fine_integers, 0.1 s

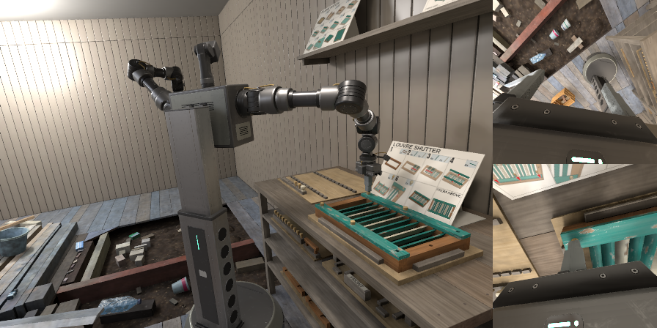R 268 -664 100, 0 -1 -100, -64 -77 0, 0. L 334 495 467, 0 0 -100, 0 -100 0, 110. Base. Camera -1005 -881 560, 80 54 -24, 54 -84 -11
26826,-66357,9984,29492,-10710,65,0,33406,49528,46683,31408,-27,10,11000,0,0,0

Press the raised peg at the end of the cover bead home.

26834,-66358,8678,29523,-10693,12,0,33521,49289,46751,31430,-29,-9,11000,4,-2,5
